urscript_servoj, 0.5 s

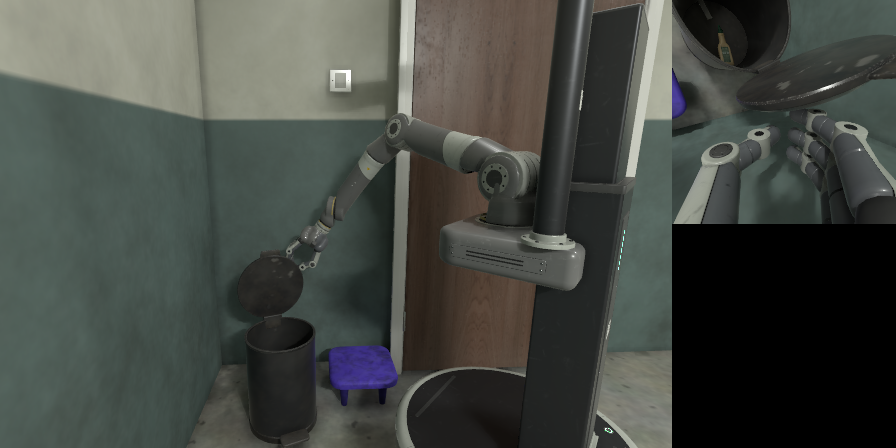R joints 18 67 14 74 37 26 -98, 832 1 533, 46 36 -81, 63 50 59, 9, tips 0 -17 176, 30 16 179, 0 15 178, -30 15 178. Torso joints 529. Camera -214 917 989, 66 -73 -21, -74 -67 0
servoj([0.3064, 1.1748, 0.2458, 1.2904, 0.6485, 0.4470, -1.7124])
rq_move(240)
set_thumb([0.000, -0.017, 0.176])
set_index([0.030, 0.016, 0.179])
set_middle([0.000, 0.015, 0.178])
set_ring([-0.030, 0.015, 0.178])
set_torso([0.529])

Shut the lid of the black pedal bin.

servoj([0.4593, 1.1222, 0.4624, 1.5963, 0.7469, 0.1676, -1.8064])
rq_move(239)
set_index([0.030, 0.015, 0.178])
set_ring([-0.030, 0.016, 0.178])
